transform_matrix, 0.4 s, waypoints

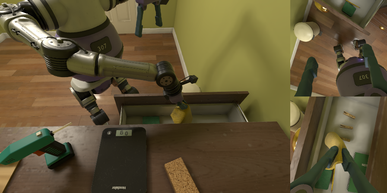R 668 56 210, 33 33 -88, 70 -71 0, 4. L 438 81 470, 0 0 -100, 0 -100 0, 100. Camera 805 -308 710, -46 44 -77, 71 70 -3
right matrix: 0.626 0.705 0.334 0.668 0.620 -0.709 0.335 0.056 0.473 -0.002 -0.881 0.210; gripper: 0.004
left matrix: 1.000 0.000 0.000 0.438 0.000 -1.000 0.000 0.081 0.000 0.000 -1.000 0.470; gripper: 0.100

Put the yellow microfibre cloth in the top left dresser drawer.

right matrix: 0.629 0.705 0.326 0.652 0.625 -0.709 0.326 0.041 0.461 -0.002 -0.887 0.103; gripper: 0.002
left matrix: 1.000 0.001 0.000 0.438 0.001 -1.000 0.000 0.081 0.000 0.000 -1.000 0.470
